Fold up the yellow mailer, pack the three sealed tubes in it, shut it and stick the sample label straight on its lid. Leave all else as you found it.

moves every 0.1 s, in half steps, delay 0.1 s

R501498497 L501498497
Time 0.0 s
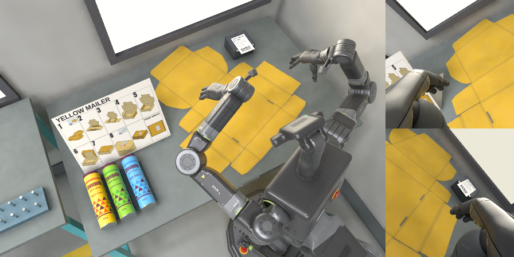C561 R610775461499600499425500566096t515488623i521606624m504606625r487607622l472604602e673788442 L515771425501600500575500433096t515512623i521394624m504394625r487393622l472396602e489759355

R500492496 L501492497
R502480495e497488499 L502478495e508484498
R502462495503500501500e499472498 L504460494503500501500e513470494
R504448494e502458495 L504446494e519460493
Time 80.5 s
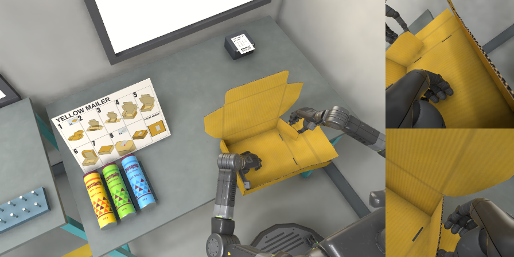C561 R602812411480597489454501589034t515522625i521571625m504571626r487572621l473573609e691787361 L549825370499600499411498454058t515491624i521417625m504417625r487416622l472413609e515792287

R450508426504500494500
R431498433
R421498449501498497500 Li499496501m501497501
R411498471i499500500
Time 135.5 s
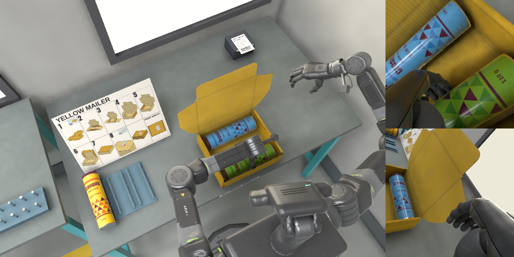C561 R598757429483598504407482533060t515509624i521584625m504584626r488585622l472587609e662741357 L546820380515594469539466415075t515500624i521410625m504410625r487409622l473409609e479759335

Lt500498500
hold
L496474502
L492430511503500501500
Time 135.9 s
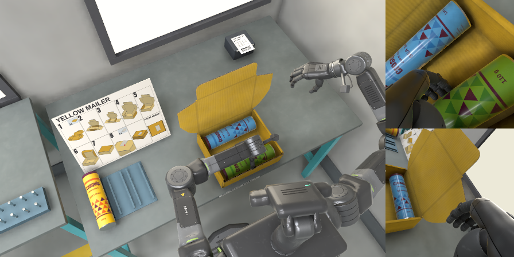C561 R598757429483598504407482533060t515509624i521584625m504584626r488585622l472587609e662741357 L546820380515594469539466415074t515498624i521409625m504409625r487408622l473407608e479759335

L479396521508500503500
L463388526516500506500
L442410512519508507500
L416446486516522506500e415464478
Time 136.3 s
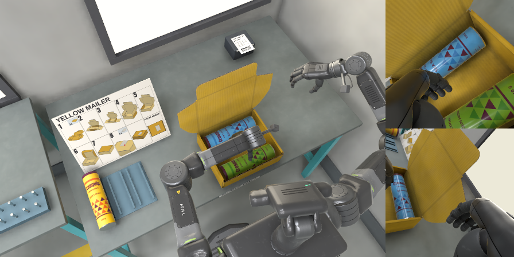C561 R599757429483598504407482533060t515509624i521584625m504584626r488585622l472587609e662741357 L539799385511597477539475411074t515498624i521409625m504409625r487408622l473407608e473748336

L398472466511532504500e388478457
L392480458509536500500e381484443
L392478458509538500500
L390476458509538500500
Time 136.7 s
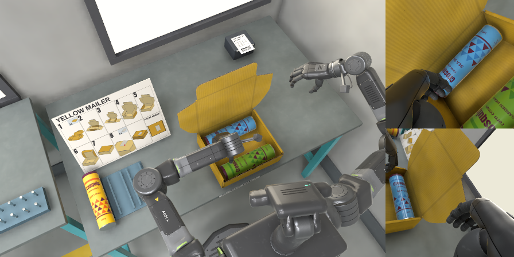C561 R598757429483598504407482533060t515509624i521584625m504584626r488585622l472587609e662741357 L521795379506598482520482404074t515498624i521409625m504409625r487408622l473407608e456745329

L388476459509538500500
L388476457509538500500
L389476457509536500500e410482387
L390474458509536500500e425480385
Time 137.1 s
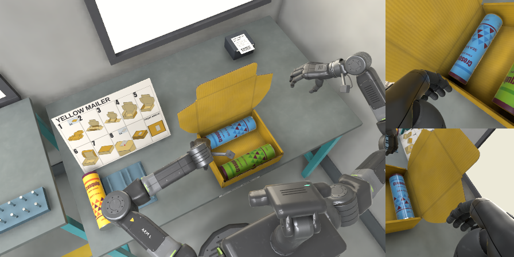C561 R598757429483598504407482533060t515509624i521584625m504584626r488585622l472587609e662741357 L496790371501599489491489401074t515498624i521409625m504409625r487408622l473407608e429742304

L389478461509536500500e435482380
L387486460507536501500e445488378
L383494462504536500500e459490384
L379498463503534501500e472492396
